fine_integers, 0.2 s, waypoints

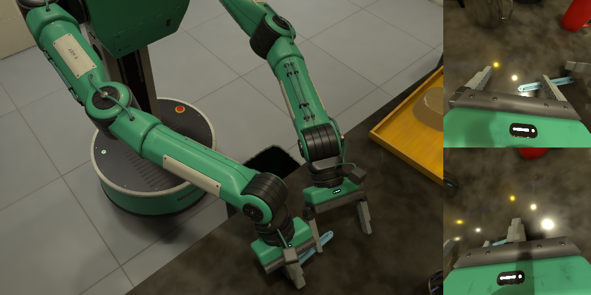R 950 -167 27, 57 3 -82, -18 -97 -16, 0. L 944 -25 26, 71 -24 -66, -31 -95 0, 110. Camera 1056 -450 801, -47 38 -79, 63 78 0
95003,-16657,2658,-28868,3406,-9011,0,94361,-2516,2648,27157,-4311,12212,11000

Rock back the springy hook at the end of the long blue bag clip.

94744,-16791,2063,-28866,3415,-9008,25,94349,-2402,1557,27209,-4335,12157,11000
